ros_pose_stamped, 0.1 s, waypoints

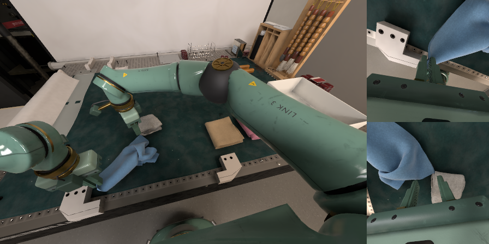R 517 106 890, 0 0 -100, 92 40 0, 41. L 332 219 888, -6 -6 -100, 19 -98 5, 6. Base. Camera 175 -17 1289, 63 -15 -76, -22 -97 0
right_pose: {position: {x: 0.5165, y: 0.1059, z: 0.8900}, orientation: {x: -0.548, y: -0.836, z: 0.000, w: 0.001}}
right_gripper: {position: 0.0406}
left_pose: {position: {x: 0.3323, y: 0.2189, z: 0.8875}, orientation: {x: 0.994, y: 0.096, z: -0.033, w: 0.027}}
left_gripper: {position: 0.0063}
base: {forward: 0.0000, left: 0.0000, turn_left: 0.000}

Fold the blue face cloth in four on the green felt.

right_pose: {position: {x: 0.5165, y: 0.1059, z: 0.8900}, orientation: {x: -0.544, y: -0.839, z: 0.000, w: -0.001}}
right_gripper: {position: 0.0407}
left_pose: {position: {x: 0.3250, y: 0.2264, z: 0.9076}, orientation: {x: 0.998, y: 0.015, z: -0.051, w: 0.038}}
left_gripper: {position: 0.0075}
base: {forward: 0.0000, left: 0.0006, turn_left: 0.000}
